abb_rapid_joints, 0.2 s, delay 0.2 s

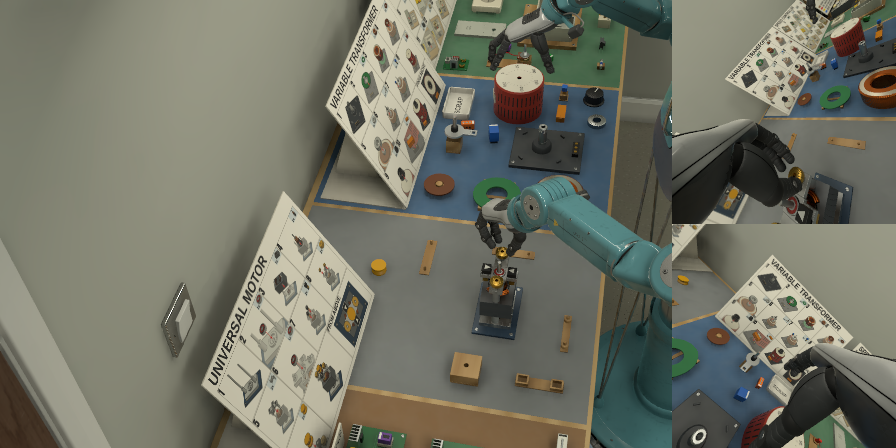R joints 9 18 -15 125 7 -92 22, 419 -209 1048, 0 0 -100, 100 0 0, 96, tips 15 -12 123, 21 106 124, 4 106 125. L joints 23 64 -48 117 48 -46 15, 390 254 1000, 0 1 -100, -83 56 1, 20, tips 16 -30 124, 24 -65 126, 6 -64 124. Torso joints 487. Base. Camera 262 1402 2280, 25 -65 -72, -96 -26 -10
T_ROB_R: MoveAbsJ [8.8,17.6,-14.7,125.1,7.4,-91.5,21.8], vmax, fine, tool0;
T_ROB_R: g_MoveTo 96.0;
T_ROB_R: Set_thumb [15.1,-11.9,123.1];
T_ROB_R: Set_index [21.2,105.6,124.3];
T_ROB_R: Set_middle [4.1,106.2,125.3];
T_ROB_L: MoveAbsJ [22.7,63.6,-47.7,117.1,47.7,-45.8,15.0], vmax, fine, tool0;
T_ROB_L: g_MoveTo 20.0;
T_ROB_L: Set_thumb [16.2,-29.5,123.9];
T_ROB_L: Set_index [23.9,-65.1,125.8];
T_ROB_L: Set_middle [5.6,-64.0,124.4];
Set_torso [486.8];
Set_base [0.0,0.0,0.0];

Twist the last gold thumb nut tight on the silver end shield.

T_ROB_L: MoveAbsJ [14.2,54.5,-40.6,124.0,19.6,-67.3,53.4], vmax, fine, tool0;
T_ROB_L: g_MoveTo 34.3;
T_ROB_L: Set_thumb [14.8,-21.7,124.5];
T_ROB_L: Set_index [23.8,-71.2,125.8];
T_ROB_L: Set_middle [6.1,-71.1,125.8];
Set_base [0.1,0.1,0.0];
